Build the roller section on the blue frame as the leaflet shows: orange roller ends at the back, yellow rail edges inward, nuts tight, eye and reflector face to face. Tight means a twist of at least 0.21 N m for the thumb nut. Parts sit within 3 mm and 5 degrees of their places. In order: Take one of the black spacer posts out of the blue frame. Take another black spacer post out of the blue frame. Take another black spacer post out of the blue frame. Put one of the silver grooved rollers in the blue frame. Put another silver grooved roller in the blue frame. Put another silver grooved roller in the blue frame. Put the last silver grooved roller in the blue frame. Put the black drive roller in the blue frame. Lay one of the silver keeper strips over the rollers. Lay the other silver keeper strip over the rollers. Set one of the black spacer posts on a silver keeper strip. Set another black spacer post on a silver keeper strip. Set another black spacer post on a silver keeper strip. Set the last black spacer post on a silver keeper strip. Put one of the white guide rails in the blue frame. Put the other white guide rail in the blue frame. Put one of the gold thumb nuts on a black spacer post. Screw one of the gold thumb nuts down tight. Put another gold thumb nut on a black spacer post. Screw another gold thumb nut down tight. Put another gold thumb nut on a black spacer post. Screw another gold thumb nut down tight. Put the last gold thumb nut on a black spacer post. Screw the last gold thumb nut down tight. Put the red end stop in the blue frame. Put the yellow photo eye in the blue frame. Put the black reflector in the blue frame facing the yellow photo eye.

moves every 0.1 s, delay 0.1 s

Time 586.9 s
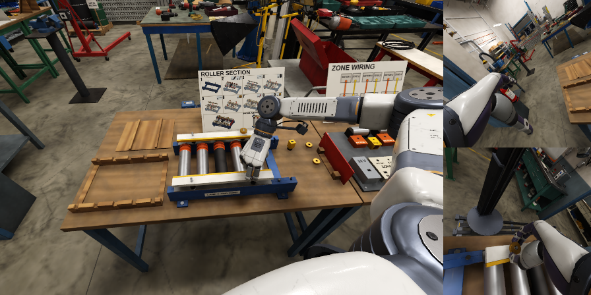C546 R528632347501600500442500419023t516529624i524566625m506567624r490541557l478542551e600558328 L367544273482591538541542419096t515512623i521394624m504394625r487393622l472396602e375553164

R499500501501555501500t500515496r499501499
R498500501501556500500
R498500501501551500500
R499500502501544501500
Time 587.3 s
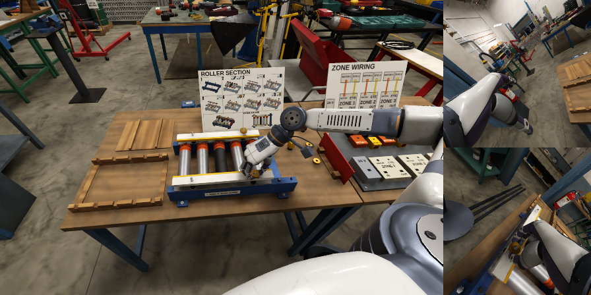C546 R528632347501600500402501481023t516528624i524565625m506566624r490542556l478542551e613556315 L367544273482591538541542419096t515512623i521394624m504394625r487393622l472396602e375553165

R499501502500540501500
R499500502500537500500
R499500502501535500500t499516495m500496499r500501499
R499500502501534500500
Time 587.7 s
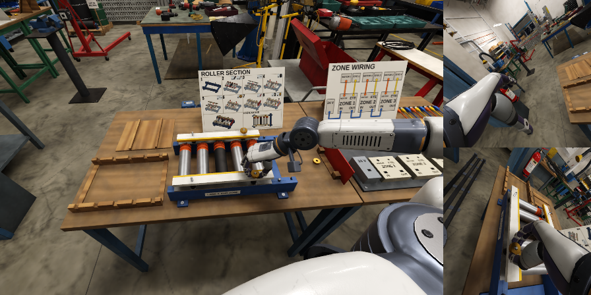C546 R528632346501600499406501534023t516528624i524565625m506566624r490542556l478542551e620556306 L367544273482591538541542419096t515512623i521394624m504394625r487393622l472396602e375553164

R499500502501534500500
R499501502500536500500
R500501502500537499500
R500501503501541499500
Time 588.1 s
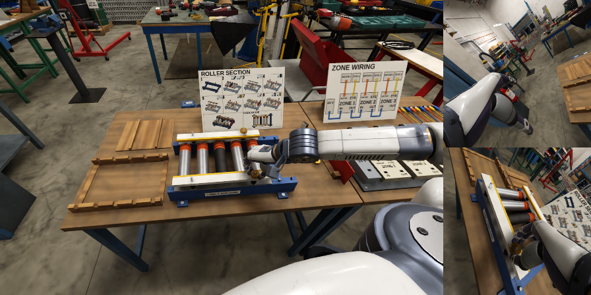C546 R528632346499600499432500574022t513528624i524564625m506567625r490543556l478542551e620556305 L367544273482591538541542419096t515512623i521394624m504394625r487393622l472396602e375553164

R500501503501546499500e478505530
R500501503501552499500t504516495i499493498 Le500501500
R500501503500555499500e458509547
R500501503500556499500
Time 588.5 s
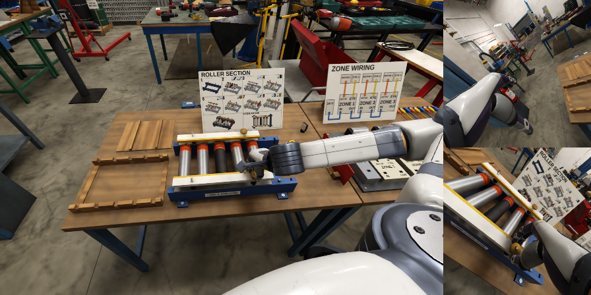C546 R528632347499600499490500599022t513528624i524564625m506567625r490543556l478542551e613558315 L367544273482591538541542419096t515512623i521394624m504394625r487393622l472396602e375552164

R501501503500556498500
R501501502500553498500e453512535
R501500501500547498500 Le500502501
R501500501500538498500
